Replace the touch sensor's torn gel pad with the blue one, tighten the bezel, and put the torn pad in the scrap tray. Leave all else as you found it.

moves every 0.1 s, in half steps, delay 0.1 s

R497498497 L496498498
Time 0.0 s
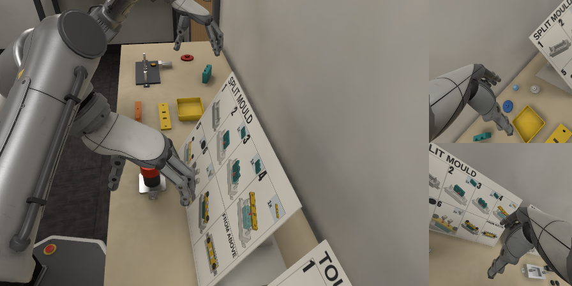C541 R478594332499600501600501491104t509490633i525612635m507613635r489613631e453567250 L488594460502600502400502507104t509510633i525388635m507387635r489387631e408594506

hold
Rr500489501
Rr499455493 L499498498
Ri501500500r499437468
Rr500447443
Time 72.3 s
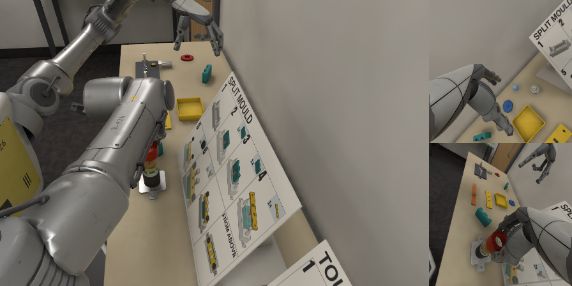C541 R465622383498600500535501594045t513518634i526579635m507579635r488547560e461563274 L489594460502600502400502507104t509510633i526388635m507387635r489457580e408594506

Rt501523496 Lr500500492
Rt501523495 Lt500498501i500501500
R498496488502502499500t501522495e494494492 L495500494500504500500t501494501i500504501m500504500
R495494473502506499500t501522495 L490502488500510500500t501491501i500507501m500507500
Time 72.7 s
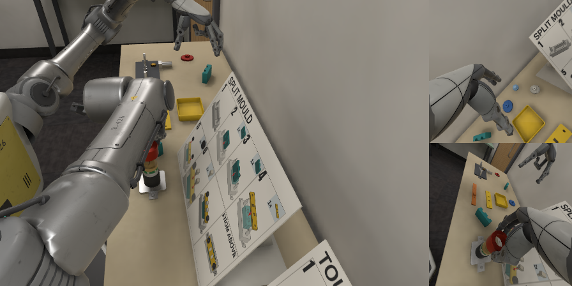C541 R465622382499600500535501594045t513519634i527579636m507579635r488547560e461563273 L489594460502600501400502508104t509508633i526389635m507388635r489457572e408594506

R496494451500512500500t501522495 L483504477500520500500t502490500i500510500m500510500
R497494434500516500500t501522495 L480506470500528500500i500511500m500511500
R498492426500518500500t501522495 L480510467500532500500i500509499m500511500
R498490423500518500500t501522496e463488437 L480512464500532500500t500498499i500509500m500511500
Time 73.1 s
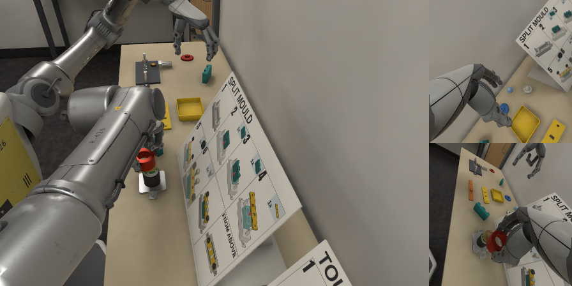C541 R464620370499600501545500589045t513518634i527579636m507579635r488547560e455560261 L485596455503600501403503526079t511498634i526403636m506402635r489457572e410599506

R497490424498518501500t501522496 L479510466500532500500t501495500i500504500m500505500
R497490424498520501500t501522496 L479510466500532500500i500505500m500505500
R497490424498520501500t501522496 L478512464500534500500t501496500
R498490423498518501500t501523496 L478510464500534500500t501496500
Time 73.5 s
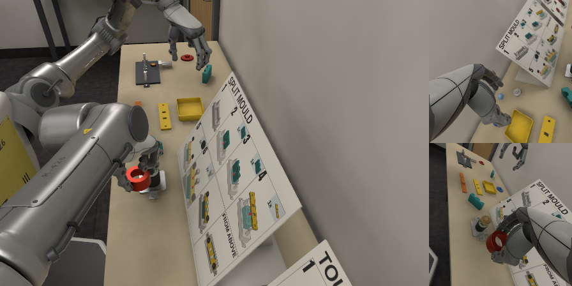C541 R464619354499600501557500582045t513518634i527579636m507579635r488547560e446559247 L481599448504600501413503549068t511493634i526409635m506409635r489457572e413604506

R495492423499518498500t501523496e448498442 L479510466498532501500t501496500
R495492423499520498500t501523495 L480510464498532501500t500499500i500501500
R497490424498518501500t501522495 L479510463500532500500t500493500i500504500m500504500r500499498
R497490424498518501500t501522495 L478510464501532502500t500499500i500501500m501500500r500500499
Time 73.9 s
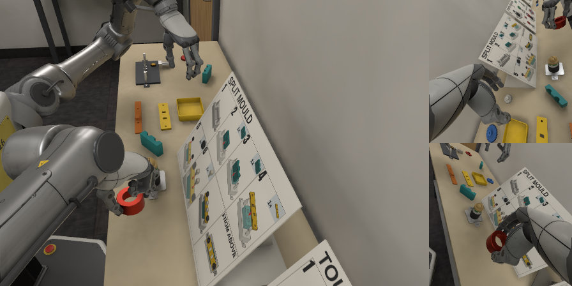C541 R464617338499600501568500573045t513518634i527579636m507579635r488547560e434559234 L477601442504600500427503568062t512489634i526411635m506411635r489457571e417608505

R497492432498518501500t501522495e444506456 L480510464500532503500t500495500i500502500m500502500
R496492443500514500500t501522495 L479510463498532501500t500501500i500498500m500498500
R496494459500510500500t501522496 L479514460500532500500
R498496470497508500500t501522496 L480516451500530500500
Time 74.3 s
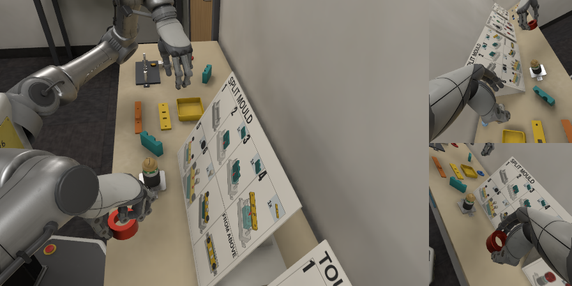C541 R464616326499600501575500566045t513518634i527579636m507579635r488547560e423561225 L473604435503600499445502584060t512487634i526411635m507411635r489457571e422611503

R497498481t501522496 L482518442498528501500
Rt501522496 L483520436498526501500
R499498498500500500500t501523496 L482522432500524500500e549520474
Rt501523496 L482520429499524498500
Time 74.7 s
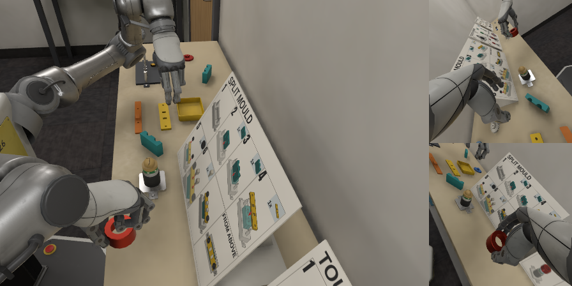C541 R464616324499600500577501564045t513518634i527579636m507579635r488547560e422561224 L470609422503600499463502593061t512488634i526411635m507410635r489457571e431614499

Rt501523495 L483520428497524500500
Rt501522495 L482520429498524501500
Rt501522495 L482520429498526501500
Rt501522495 L482522426497526500500
